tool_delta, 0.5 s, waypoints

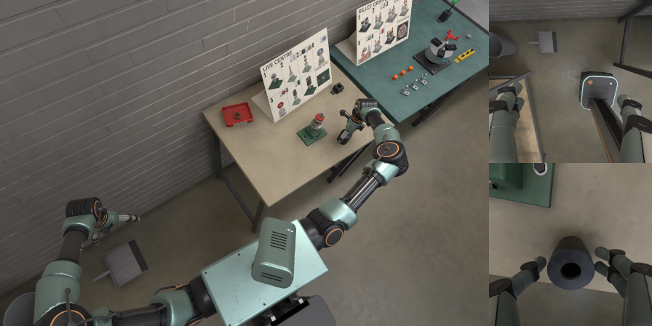R 533 1202 701, 0 100 0, 69 1 73, 67, tips 0 -43 145, 12 42 146, -12 41 146. L -405 1018 206, 0 100 0, 88 0 48, 126, tips 0 75 145, 12 -74 147, -12 -74 147. Base. Camera 1248, 3 91 41, 100 -4 0

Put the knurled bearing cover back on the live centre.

R501501509500500500474t500517498i500485499m500486499 L499499500 B500500500
